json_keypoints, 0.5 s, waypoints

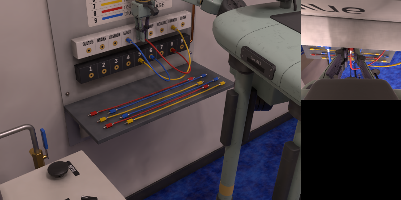R 771 173 1046, 3 1 -100, 32 -95 0, 14. Base. Camera -605 657 1637, 80 -30 -53, -35 -94 -1
{"arm": {"points": [767.1, 171.7, 1166.3, 765.1, 189.4, 1046.4, 776.2, 157.1, 1046.3]}, "base": [0.0, 0.0, 0.000]}

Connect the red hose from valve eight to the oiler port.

{"arm": {"points": [766.7, 170.5, 1166.3, 763.2, 196.2, 1046.5, 779.1, 148.4, 1046.3]}, "base": [0.5, 0.2, 0.000]}
